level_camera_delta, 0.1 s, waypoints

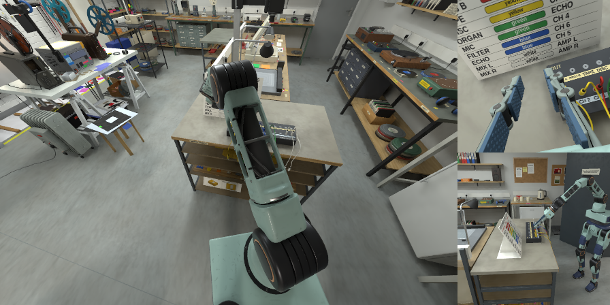R -36 527 825, 17 73 67, 97 0 -25, 36. Base. Camera 1588, 0 76 65, 100 0 0

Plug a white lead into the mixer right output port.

R592532415503502500500 B500500500
